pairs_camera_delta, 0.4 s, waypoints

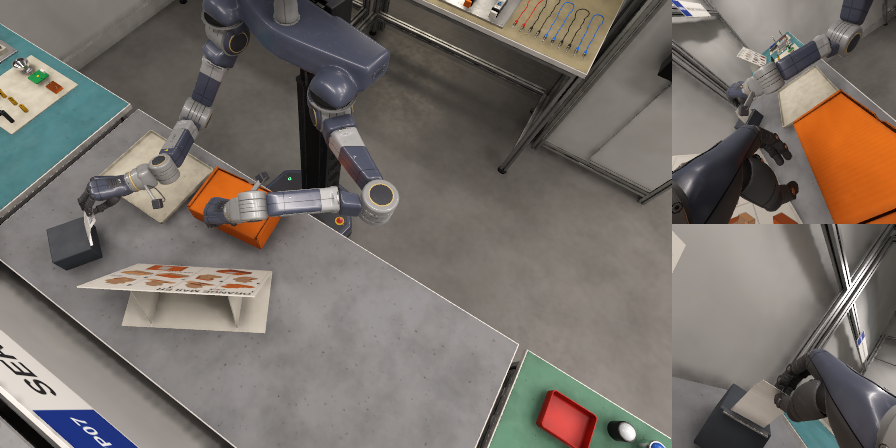R -698 -37 1100, -70 56 43, -56 -8 -82, 0, tips 15 42 124, 23 53 125, 6 53 125, -10 40 62, -21 39 56. L -316 -12 1105, -11 41 91, 92 39 -7, 30, tips 15 -24 124, 24 -69 125, 6 -69 126, -10 -40 66, -21 -39 59. Base. Camera 1183, 5 -43 -90

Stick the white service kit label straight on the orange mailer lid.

R: position x=+39 y=-67 z=-1 rotation rx=+0.4 ry=-2.0 rz=-4.2 thumb thumb_x=+1 thumb_y=+11 thumb_z=-4 index index_x=-2 index_y=-6 index_z=-2 middle middle_x=-1 middle_y=-6 middle_z=-3 ring ring_x=+0 ring_y=+1 ring_z=-4 little little_x=+0 little_y=+1 little_z=-3 | L: position x=+0 y=+1 z=+0 grip=+1 thumb thumb_x=+0 thumb_y=+1 thumb_z=+0 index index_x=+0 index_y=+0 index_z=+0 middle middle_x=+0 middle_y=+0 middle_z=+0 ring ring_x=+0 ring_y=+0 ring_z=+0 little little_x=+0 little_y=+0 little_z=+0 | base forward=+0 left=+0 turn_left=+0.0
